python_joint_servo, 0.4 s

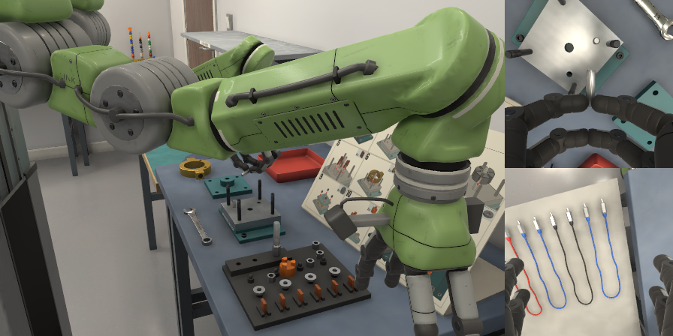R joints 35 6 60 42 128 137 3, 482 -476 170, 0 0 -100, 0 100 0, 126, tips 18 -74 147, 18 74 147, -18 74 147, -18 -74 147. L joints -14 -10 24 101 112 156 87, 412 116 100, 0 1 -100, -77 64 1, 2, tips 18 9 130, 18 -8 131, -18 -6 130, -18 5 130. Torso joints 844. Base. Camera 283 -794 481, 13 92 -38, 99 -14 -1
right.servo_j([0.608, 0.101, 1.043, 0.730, 2.238, 2.392, 0.059])
right.gripper.move(0.126)
right.move_thumb(0.018, -0.074, 0.147)
right.move_index(0.018, 0.074, 0.147)
right.move_middle(-0.018, 0.074, 0.147)
right.move_ring(-0.018, -0.074, 0.147)
left.servo_j([-0.244, -0.168, 0.423, 1.766, 1.960, 2.729, 1.518])
left.gripper.move(0.002)
left.move_thumb(0.018, 0.009, 0.130)
left.move_index(0.018, -0.008, 0.131)
left.move_middle(-0.018, -0.006, 0.130)
left.move_ring(-0.018, 0.005, 0.130)
torso.move(0.844)
base.move(0.000, 0.000, 0.000)

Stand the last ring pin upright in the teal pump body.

left.servo_j([-0.287, -0.203, 0.511, 1.700, 2.035, 2.642, 1.000])
left.gripper.move(0.000)
left.move_thumb(0.018, 0.004, 0.127)
left.move_index(0.018, 0.001, 0.125)
left.move_middle(-0.018, 0.002, 0.125)
left.move_ring(-0.018, -0.003, 0.125)
